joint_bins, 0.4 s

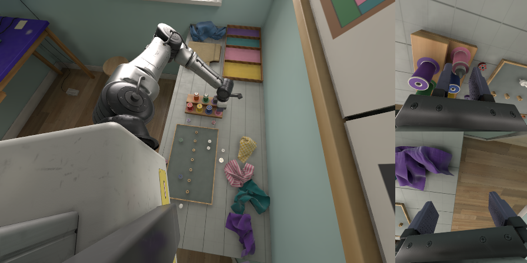R joints 16 69 -52 131 -129 79 -123, 293 -322 149, 0 0 -100, 0 -100 0, 94. L joints 46 71 -83 98 69 -58 17, 395 463 92, 0 0 -100, -26 -97 0, 34. Torso joints 551. Head 79 69. Camera 171 55 814, 7 35 -93, 98 -20 0

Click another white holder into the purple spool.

128 128 128 128 128 128 128 255 126 135 133 164 114 114 195 92 128 128 128
